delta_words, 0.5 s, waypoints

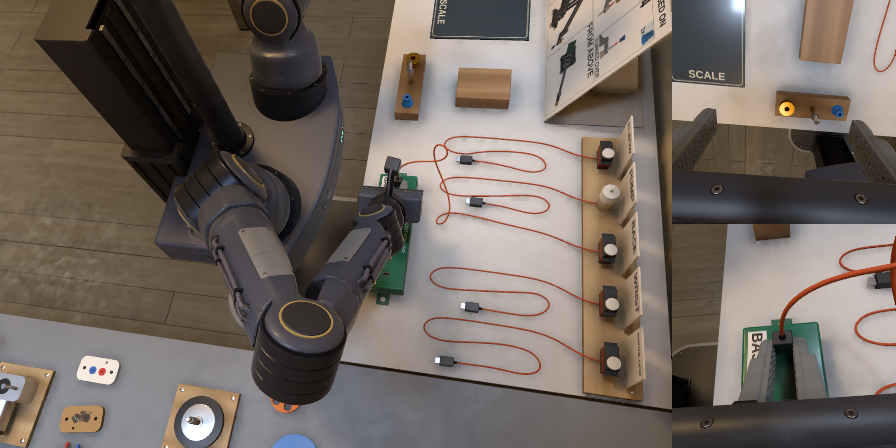R -28 952 527, 13 67 73, 99 0 -17, 15. L 107 727 853, 0 100 0, -17 0 -98, 110. Base. Camera 1009, -14 89 43, 99 15 0

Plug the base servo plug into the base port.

R down 8 away 1 close 15 L right 0 tipaway 0 B500500500
